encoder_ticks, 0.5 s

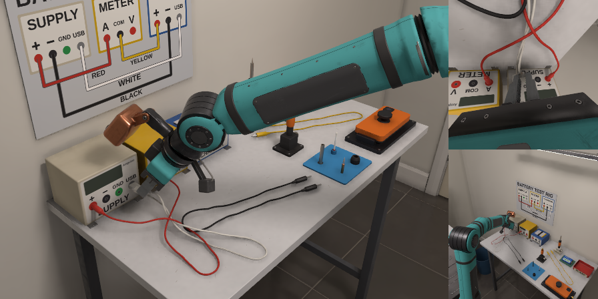R joints -11 6 112 -9 26 14, 798 123 68, 59 4 -81, -6 100 0, 12. Camera 320 771 658, 36 -77 -53, -90 -43 1
1927,2116,3320,1942,2348,2212,12

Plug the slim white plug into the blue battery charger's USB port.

2043,2056,3367,1884,2374,2301,0
